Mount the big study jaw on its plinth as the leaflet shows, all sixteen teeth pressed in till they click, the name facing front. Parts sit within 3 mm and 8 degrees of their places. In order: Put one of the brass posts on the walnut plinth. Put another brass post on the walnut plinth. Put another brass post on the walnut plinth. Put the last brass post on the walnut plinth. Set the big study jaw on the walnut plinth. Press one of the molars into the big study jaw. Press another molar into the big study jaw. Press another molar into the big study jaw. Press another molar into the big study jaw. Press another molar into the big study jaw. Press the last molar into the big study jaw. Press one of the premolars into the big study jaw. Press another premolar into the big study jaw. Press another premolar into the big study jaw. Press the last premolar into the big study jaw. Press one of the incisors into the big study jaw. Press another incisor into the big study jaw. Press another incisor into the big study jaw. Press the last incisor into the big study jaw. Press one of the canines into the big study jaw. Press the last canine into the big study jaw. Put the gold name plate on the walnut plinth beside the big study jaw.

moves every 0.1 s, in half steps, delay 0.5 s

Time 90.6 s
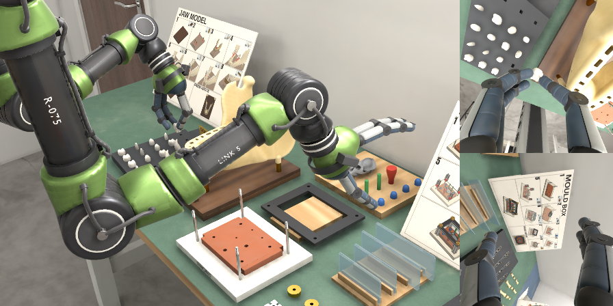C530 R551638469580549534541413527126t500425646i512574647m488574647e437621423 L450664582499600502584501446011t500512645i512487645m488482647e381619526

L535522490501498499500
L517524494
L504522496
L499514499
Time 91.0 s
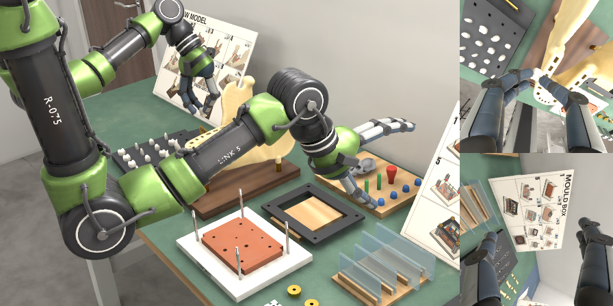C530 R551639469580549534541413527126t500425646i512574647m488574647e437621423 L468655580499600501586501449011t500512645i512487645m488482647e390616531

hold
hold
hold
hold
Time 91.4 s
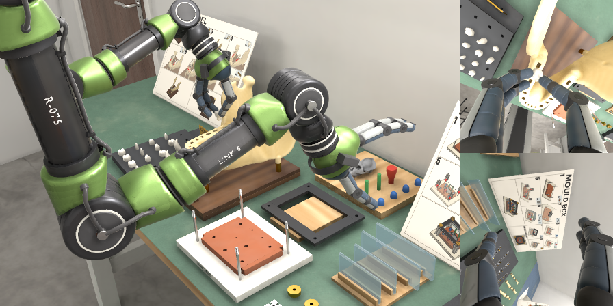C530 R551639469580549534541413527126t500425646i512574647m488574647e437621423 L476659578500600501587501450011t500512645i512487645m488482647e394615532

hold
hold
hold
hold
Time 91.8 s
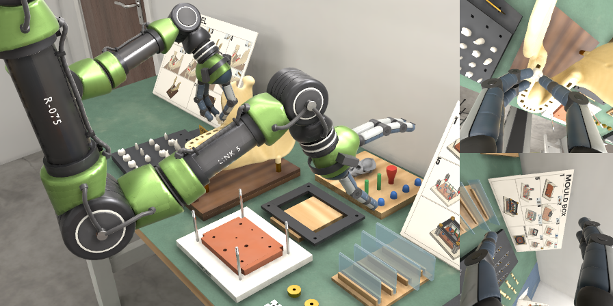C530 R551638469580549534541413527126t500425646i512574647m488574647e437621423 L476660578500600501587501450011t500512645i512487645m488482647e394615532

hold
L500502500
L503508500500502500500
L503510500
L501510499
L499510499
L499510499
L499508499
L499506499
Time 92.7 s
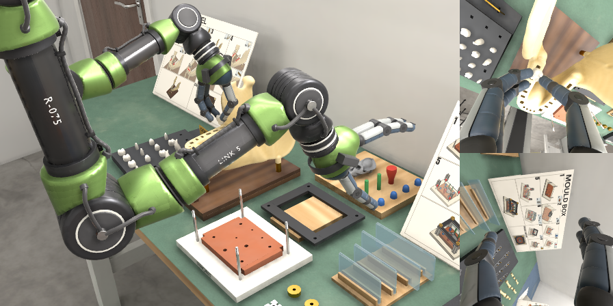C530 R551638469580549534541413527126t500425646i512574647m488574647e437621423 L476661578500600501586501449011t500512645i512487645m488482647e394615532

L499506499
hold
L497504500
hold
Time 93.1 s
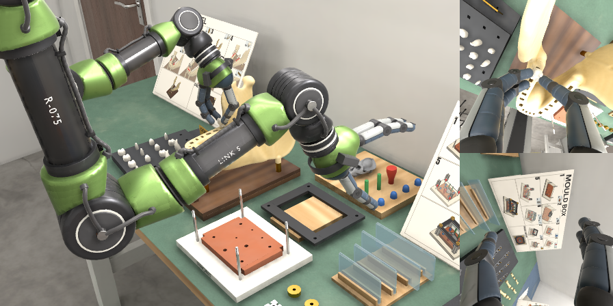C530 R551638469580549534541413527126t500425646i512574647m488574647e437621423 L476663578500600501586501449011t500512645i512487645m488482647e394615532

hold
hold
hold
hold
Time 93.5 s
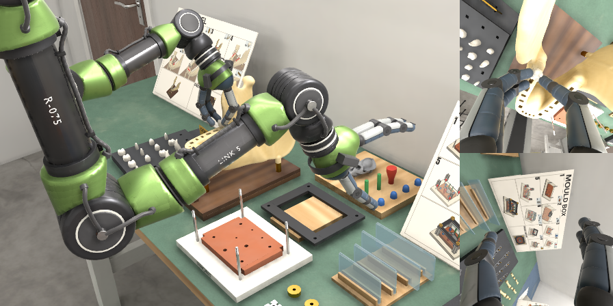C530 R551638469580549534541413527126t500425646i512574647m488574647e437621423 L476664578500600501586501449011t500512645i512487645m488482647e394615532

L497498500
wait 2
L497502500
L497506500
L497508500
L497510500
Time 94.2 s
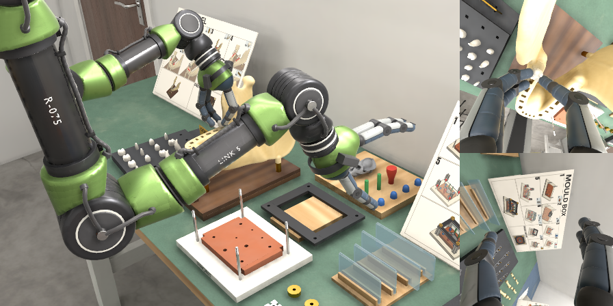C530 R551638469580549534541413527126t500425646i512574647m488574647e437621423 L476664578500600501586501449011t500512645i512487645m488482647e394615532

L497510500
L497510500
hold
L497508500
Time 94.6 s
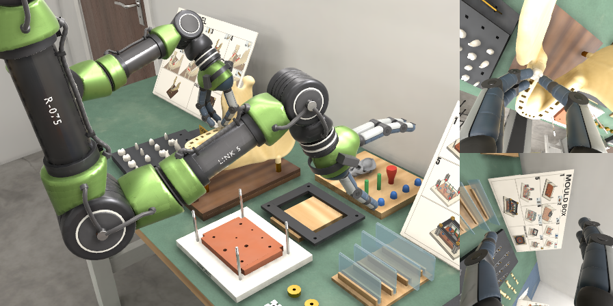C530 R551638469580549534541413527126t500425646i512574647m488574647e437621423 L476665579500600501586501449011t500512645i512487645m488482647e394615532

hold
hold
L496504501t500497499i500504499
L496500501t500501500i500501500
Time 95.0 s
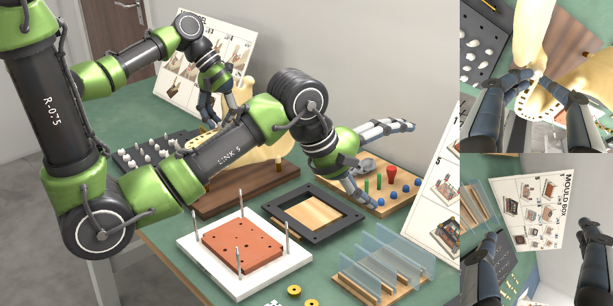C530 R551638469580549534541413527126t500425646i512574647m488574647e437621423 L476666578500600501586501449011t500512645i512487645m488482647e394615532

L496498501t500502500i500499500m500498500
Lt500503500i500497500m500497500
L497498500m500499500
L497496500t500501500
L499494499i500501500
L499492499i500502500
L499484499
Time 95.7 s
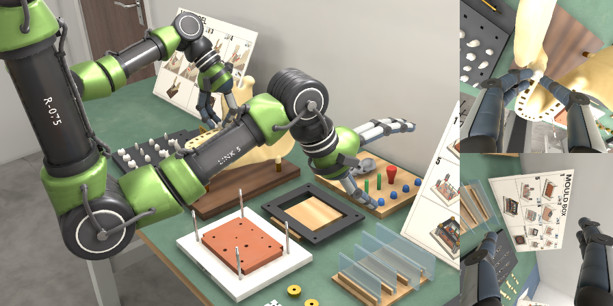C530 R551639469580549534541413527126t500425646i512574647m488574647e437621423 L476666579500600501586501449013t500514645i512486645m488482647e394615532

L497476500
L489470503t500502500i500500501
L476468510i500498501m500501500
L449470523500502500500t500502500i500497501
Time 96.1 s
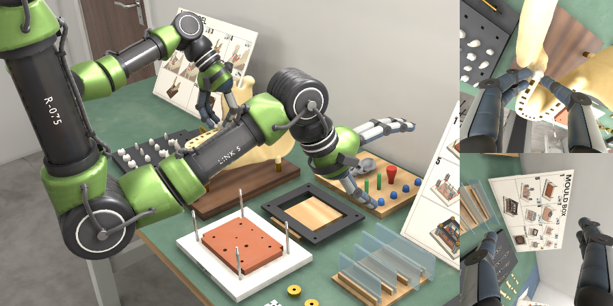C530 R551638469580549534541413527126t500425646i512574647m488574647e437621423 L476665579500600501586501449016t500516645i512485645m488481647e394615532

L424480538500504500500
L402502550500506500500t500501500i500498501
L392528557500508500500
L388552558499508501500
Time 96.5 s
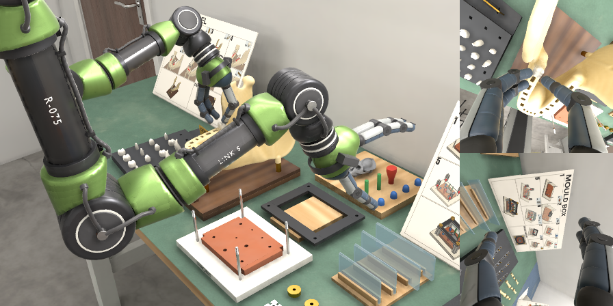C530 R551639469580549534541413527126t500425646i512574647m488574647e437621423 L475661579500600501586501449017t500517645i512485645m488481647e394615532

L393566556499508501500
L402570550500506500500
L410570541500506500500
L420564534501506501500
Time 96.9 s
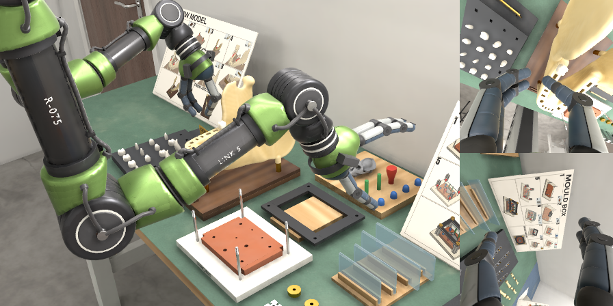C530 R551638469580549534541413527126t500425646i512574647m488574647e437621423 L460660587500600501585500447019t500519645i512483646m488482647e388616532

L430560527
L447554518501504501500
L463548512
L479536507
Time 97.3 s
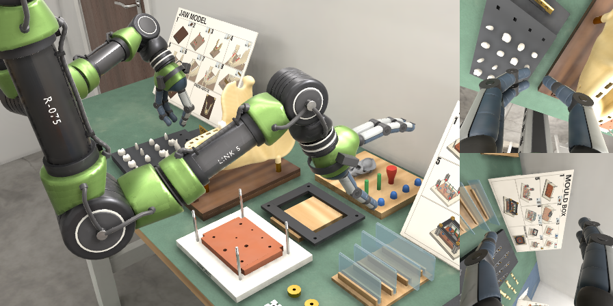C530 R551638469580549534541413527126t500425646i512574647m488574647e437621423 L445670595501600501583500444019t500519645i512482647m488482647e384617533

L489526503
L496516501
L499510499
hold
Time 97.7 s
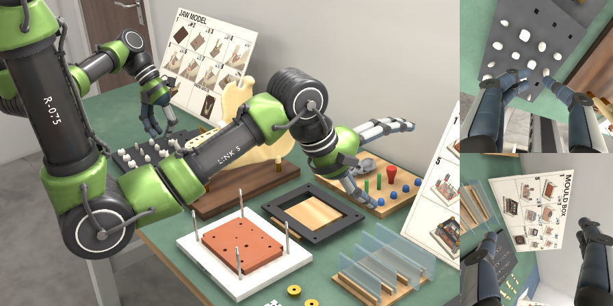C530 R551638469580549534541413527126t500425646i512574647m488574647e437621423 L434680599500600501581500441019t500519645i512482647m488482647e380618533

hold
hold
hold
hold
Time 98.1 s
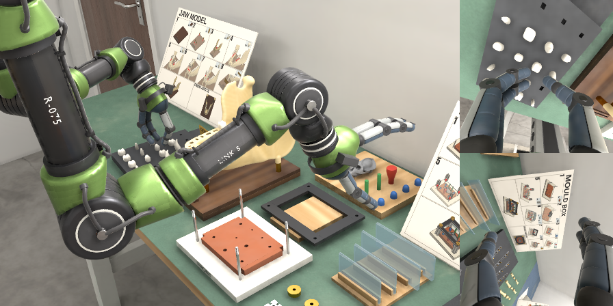C530 R551638469580549534541413527126t500425646i512574647m488574647e437621423 L433685600500600501581501441019t500519645i512482647m488482647e380617534

hold
L500498497
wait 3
L499512499
L499526499
L499536499
L499538499
L499530499
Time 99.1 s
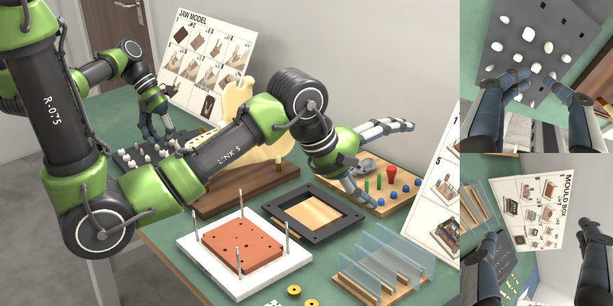C530 R551638469580549534541413527126t500425646i512574647m488574647e437621423 L433686600500600501581501441019t500519645i512482647m488482647e380617534

L499522499501498499500
L499514499
hold
L499502499500500500500
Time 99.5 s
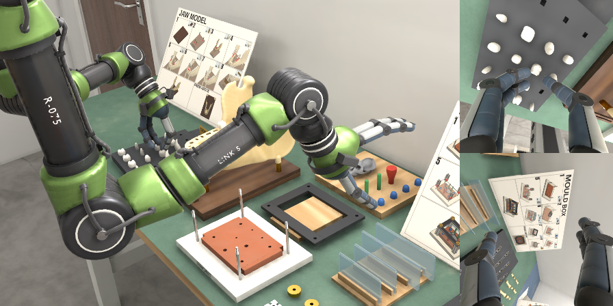C530 R551638469580549534541413527126t500425646i512574647m488574647e437621423 L433690600500600501581501441019t500519645i512482647m488482647e381617535

hold
hold
Lt500496502i500504501
Lt500493499i500508497
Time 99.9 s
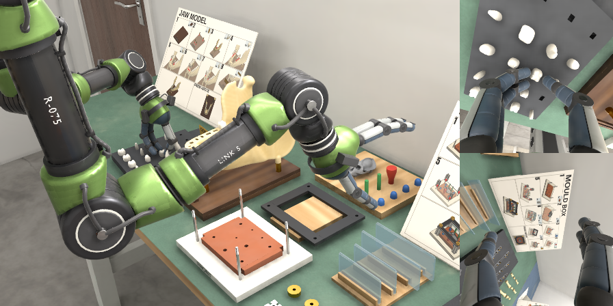C530 R551638469580549534541413527126t500425646i512574647m488574647e437621423 L433694600500600501581501442019t500519645i512482647m488482647e381617535

Lt500492499
Lt500490497i500508497
Lt500490496i500508497
Lt500490496
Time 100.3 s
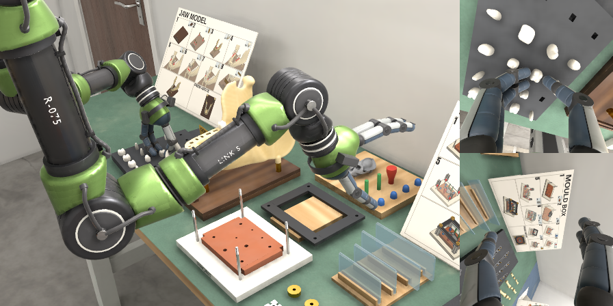C530 R551638469580549534541413527126t500425646i512574647m488574647e437621423 L433694600500600501581501442019t500519645i512482647m488482647e381617535

Li500509496
hold
Lt500493497i500510496
hold
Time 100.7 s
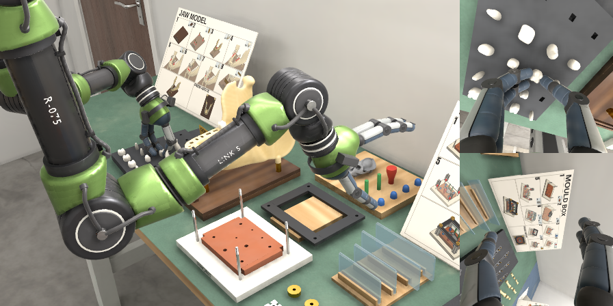C530 R551638469580549534541413527126t500425646i512574647m488574647e437621423 L433694600500600501581501442012t500513645i512486646m488482647e381617535

hold
L497494497
L497490497
L497484497
L499478499
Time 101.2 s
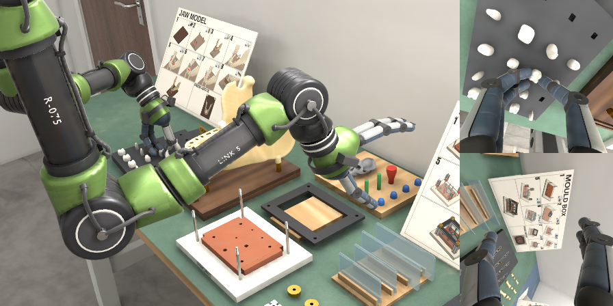C530 R551638469580549534541413527126t500425646i512574647m488574647e437621423 L433694600500600501581501442011t500512645i512485646m488482647e381617535

L501468496
L506458491
L518446481
L532436470
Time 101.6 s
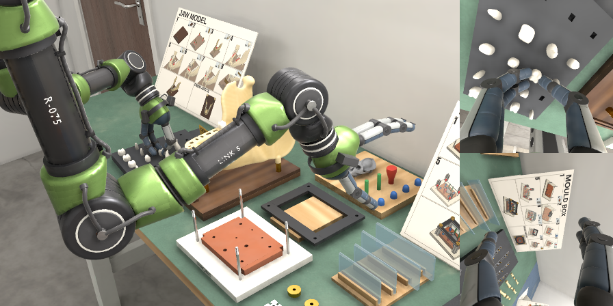C530 R551638469580549534541413527126t500425646i512574647m488574647e437621423 L433693600500600501581501442011t500512645i512485646m488482647e381617535

L550428454500498500500
L566424444500496500500
L577424435
L584426434499496499500
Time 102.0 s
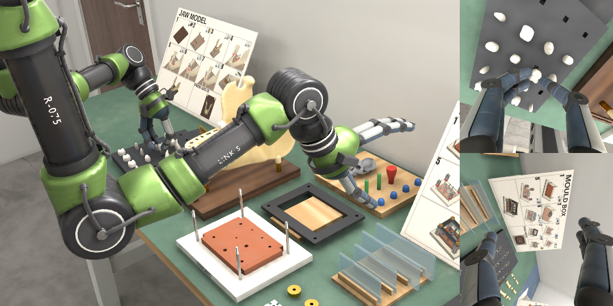C530 R551638469580549534541413527126t500425646i512574647m488574647e437621423 L434687599500600501581501442011t500512645i512485646m488482647e380618533

L587428433499496499500
L589432436499494499500
L591436435
L592442433499496499500
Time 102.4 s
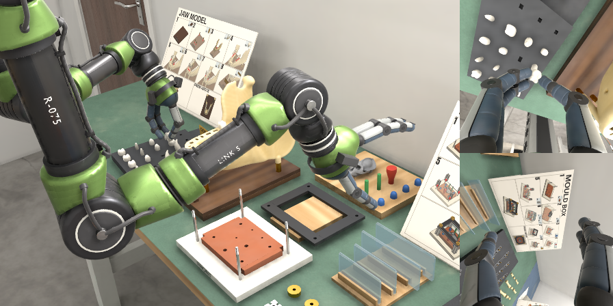C530 R551638469580549534541413527126t500425646i512574647m488574647e437621423 L442676592500600502582501443011t500512645i512485646m488482647e380618530

L595448433500496500500
L594456435500496500500
L590466439499496499500
L581478445499496499500
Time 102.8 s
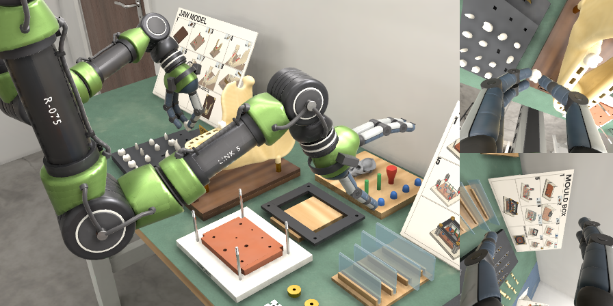C530 R551638469580549534541413527126t500425646i512574647m488574647e437621423 L457665581500600501583501445011t500512645i512485646m488482647e383618528

L571492452
L560506461
L543516472
L527524481
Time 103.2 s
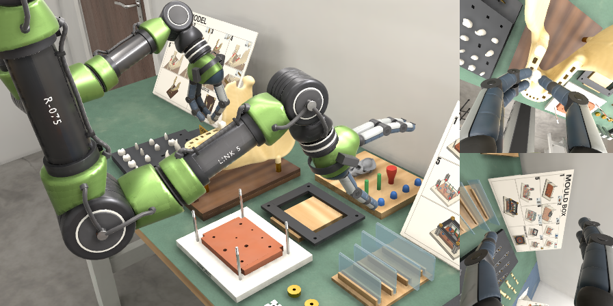C530 R551638469580549534541413527126t500425646i512574647m488574647e437621423 L475656570499600501585501447011t500512645i512485646m488482647e392616528

L513524490
L503520494
L500514497
L497506497501500499500
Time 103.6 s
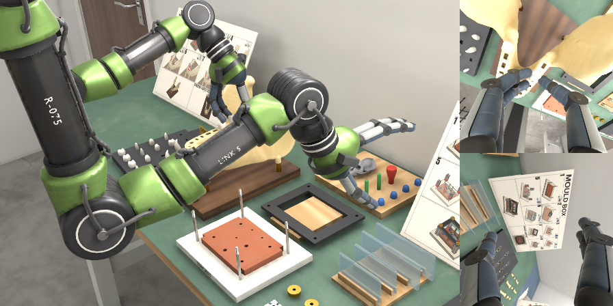C530 R551639469580549534541413527126t500425646i512574647m488574647e437621423 L486656563499600501585501448011t500512645i512485646m488482647e398615529

hold
hold
hold
hold
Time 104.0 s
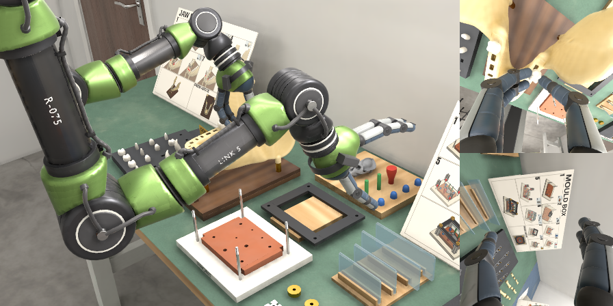C530 R551638469580549534541413527126t500425646i512574647m488574647e437621423 L488659562500600501585501448011t500512645i512485646m488482647e399614528

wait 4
L500504500503496503500
L503510500506494503500
L503512500506494503500
L500514500
L497512500
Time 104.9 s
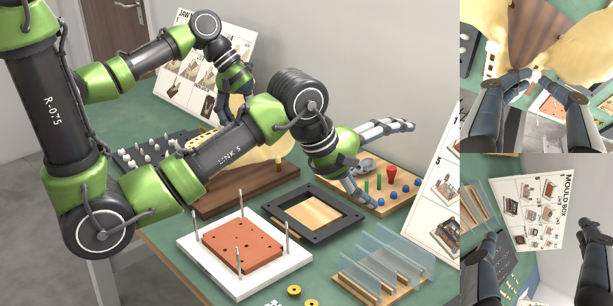C530 R551638469580549534541413527126t500425646i512574647m488574647e437621423 L488660561500600501586501448011t500512645i512485646m488482647e398615528

L496512499
L496510499
L497508500
L497506500
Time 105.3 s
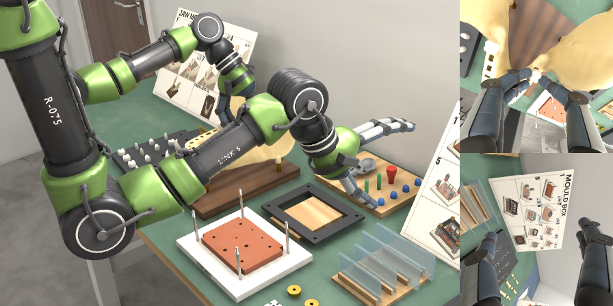C530 R551639469580549534541413527126t500425646i512574647m488574647e437621423 L489662562498600504587503451011t500512645i512485646m488482647e398615527

hold
L499502499
L499502499
hold
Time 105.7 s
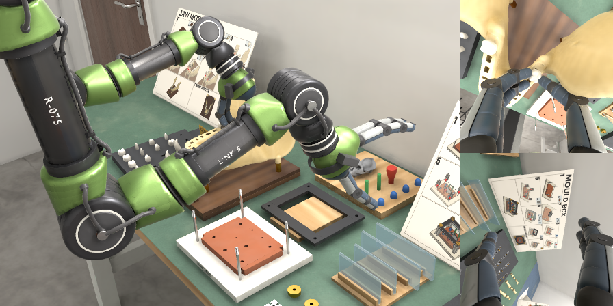C530 R551638469580549534541413527126t500425646i512574647m488574647e437621423 L488664562498600504587503451011t500512645i512485646m488482647e398615527

hold
hold
L499502501
L499504501
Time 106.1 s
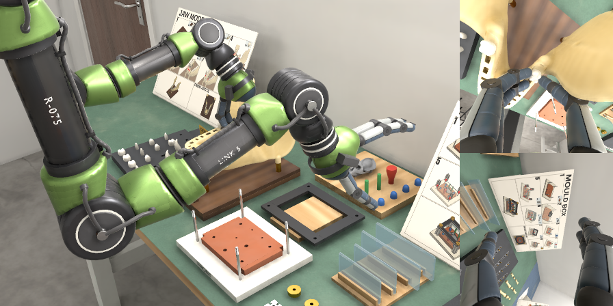C530 R551639469580549534541413527126t500425646i512574647m488574647e437621423 L488665562498600504587503451011t500511645i512485646m488482647e398615527

L499508501
L500508500
L500510500
L499510499
hold
Lt500495498i500507497
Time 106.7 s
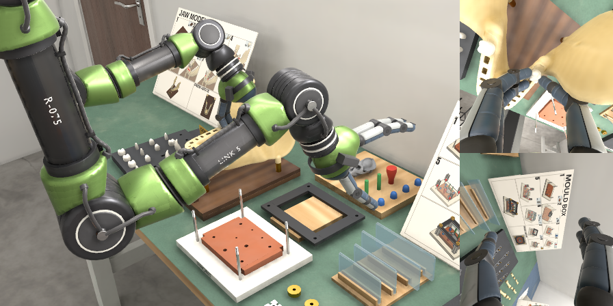C530 R551638469580549534541413527126t500425646i512574647m488574647e437621423 L488665562498600504587503451011t500511645i512485646m488482647e398615527

hold
hold
Li500508498
hold
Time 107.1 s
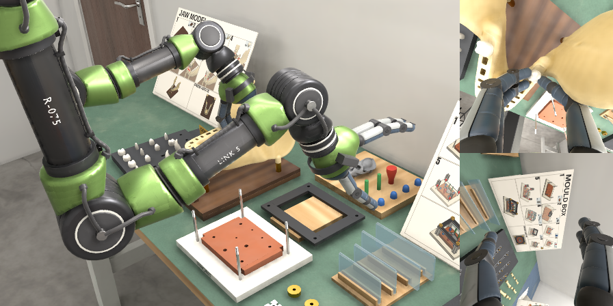C530 R551638469580549534541413527126t500425646i512574647m488574647e437621423 L489666562499600504587503451010t500511644i512484646m488482647e398615527

L499506501500500500500t500498499i500504499
L499504501t500501500i500500499
L499502501t500502500i500499500m500498500
L496500501i500498500
L496498501i500499500
L497496500
L497496500
L497494500
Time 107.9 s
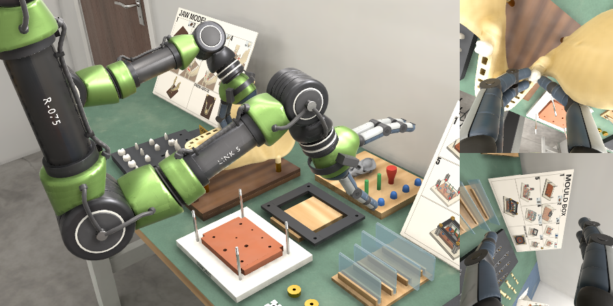C530 R551638469580549534541413527126t500425646i512574647m488574647e437621423 L489666561498600504587504451012t500511644i512483646m488482647e399615527

L497490500i500502500m500502500
L497480500i500503500
L494476500
L494478500t500501500i500501500
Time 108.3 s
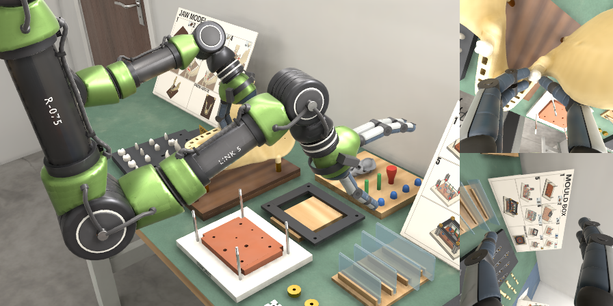C530 R551639469580549534541413527126t500425646i512574647m488574647e437621423 L489666562498600504587504451014t500512644i512482646m488480646e398615527

L477484503t500504501i500499501
L454482511t500505501
L425486520500502500500
L403490528500504500500t500503501i500499500
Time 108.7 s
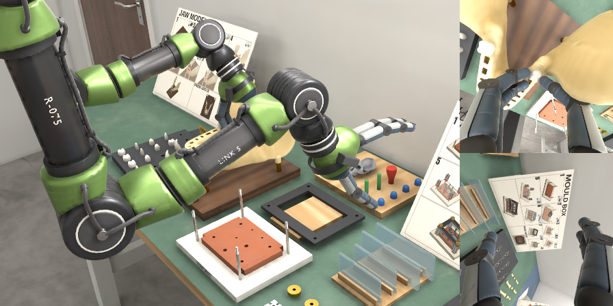C530 R551638469580549534541413527126t500425646i512574647m488574647e437621423 L488665562498600504587504451013t500513644i512483646m488481646e398615527

L385500536497504500500
L372506540497506500500
L366514543
L366520543499506499500
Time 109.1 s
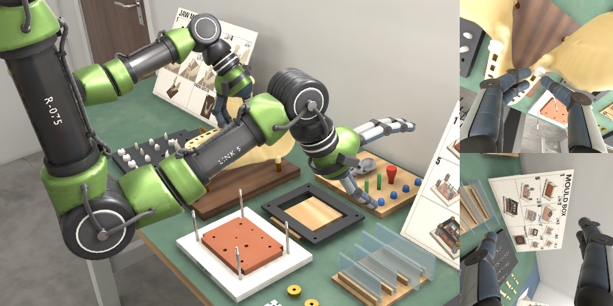C530 R551639469580549534541413527126t500425646i512574647m488574647e437621423 L486662562498600504587504451016t500516645i512483646m488482646e396615527

L368526545499506499500
L372532546500506500500
L373538547499506501500
L375544549499506501500
